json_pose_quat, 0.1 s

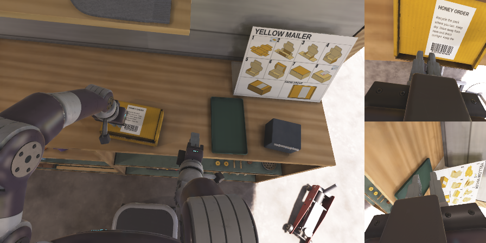R 439 -188 160, 85 -11 -52, 52 -7 85, 20. L 492 87 120, 9 -1 -100, -12 -99 0, 10. Base. Camera 226 -101 844, 37 -6 -93, 5 -100 8
{"right": {"position": [0.439, -0.188, 0.160], "rotation": [0.366, 0.654, 0.577, 0.323], "gripper": 0.020}, "left": {"position": [0.492, 0.087, 0.120], "rotation": [0.004, 0.997, -0.058, 0.046], "gripper": 0.010}, "base": [0.000, 0.000, 0.000]}

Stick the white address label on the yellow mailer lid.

{"right": {"position": [0.440, -0.187, 0.159]}, "left": {"position": [0.492, 0.130, 0.135], "rotation": [0.002, 0.997, -0.058, 0.051], "gripper": 0.015}}
